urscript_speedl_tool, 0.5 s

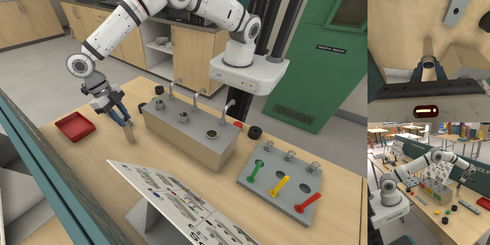R -235 425 455, 36 93 -12, 32 0 95, 31. Base. Camera 556, -1 70 72, 100 2 0

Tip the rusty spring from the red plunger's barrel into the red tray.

speedl(in_tool([0.006, -0.002, 0.016, 0.00, -0.02, 0.00]), a=5)
rq_move(255)
set_base([0.000, 0.000, 0.000])
